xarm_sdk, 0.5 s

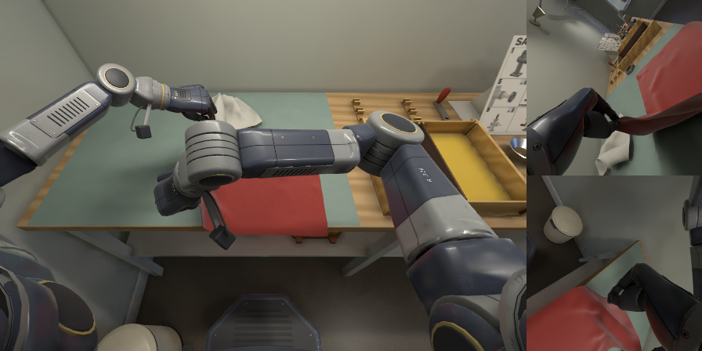R 334 152 1000, 43 -7 -90, -26 95 -20, 0, tips 14 43 125, 17 50 125, 7 45 63, -10 43 56, -22 42 51. L 596 149 998, 35 -24 -90, -13 94 -30, 0, tips 14 -43 124, 17 -51 125, 6 -45 62, -11 -43 56, -22 -42 51. Base. Head 0 55. Camera 106 2 1429, 57 0 -82, 0 -100 0
right.set_servo_cartesian([333.7, 151.7, 999.6, -167.4, 22.8, -159.9])
right.set_gripper_position(0)
right.move_thumb(13.9, 43.2, 125.1)
right.move_index(17.3, 49.6, 125.1)
right.move_middle(6.6, 44.8, 62.6)
right.move_ring(-10.1, 42.9, 55.5)
right.move_little(-22.0, 42.0, 50.5)
left.set_servo_cartesian([595.6, 149.3, 998.2, -161.4, 17.4, -166.7])
left.set_gripper_position(0)
left.move_thumb(13.6, -42.9, 124.0)
left.move_index(16.7, -51.0, 125.5)
left.move_middle(6.5, -45.2, 62.5)
left.move_ring(-10.5, -42.6, 56.1)
left.move_little(-21.6, -41.7, 50.9)
base.move(0.0, 0.0, 0.0)
head.move(0.0, 54.9)

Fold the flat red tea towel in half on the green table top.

right.set_servo_cartesian([330.3, 101.7, 1031.1, -173.2, 28.4, -170.5])
right.move_thumb(19.2, 77.6, 107.9)
right.move_index(23.7, 17.7, 106.1)
right.move_middle(6.6, 44.5, 63.2)
right.move_ring(-10.5, 42.5, 55.9)
right.move_little(-21.4, 41.3, 51.2)
left.set_servo_cartesian([596.6, 99.4, 1028.8, -171.0, 22.6, -173.5])
left.set_gripper_position(5)
left.move_thumb(19.4, -74.2, 107.2)
left.move_index(24.0, -18.6, 107.0)
left.move_middle(6.6, -44.4, 63.1)
left.move_ring(-10.8, -42.9, 55.7)
left.move_little(-20.8, -40.8, 51.5)
